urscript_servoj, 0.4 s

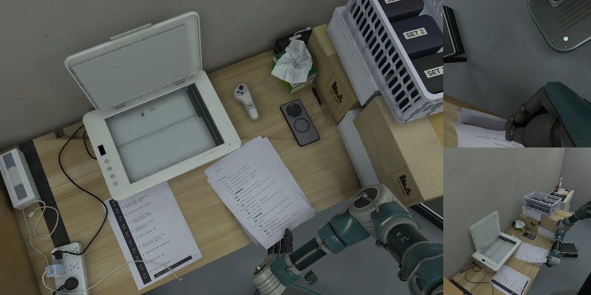R joints 9 37 -67 88 15 -92 -52, 236 -295 780, 12 -92 -38, -40 30 -86, 0, tips 16 41 126, 23 51 126, 3 47 126, -13 47 122, -27 49 109. Torso joints 899. Camera 403 -109 1913, 10 -31 -94, -93 -36 2
servoj([0.1616, 0.6493, -1.1755, 1.5276, 0.2689, -1.6020, -0.9067])
rq_move(255)
set_thumb([0.016, 0.041, 0.126])
set_index([0.023, 0.051, 0.126])
set_middle([0.003, 0.047, 0.126])
set_ring([-0.013, 0.047, 0.122])
set_little([-0.027, 0.049, 0.109])
set_torso([0.899])

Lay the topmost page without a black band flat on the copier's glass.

servoj([0.1415, 0.6418, -1.1849, 1.5477, 0.2527, -1.6165, -0.8798])
set_thumb([0.017, 0.058, 0.120])
set_index([0.021, 0.042, 0.123])
set_middle([0.005, 0.044, 0.124])
set_little([-0.027, 0.050, 0.109])
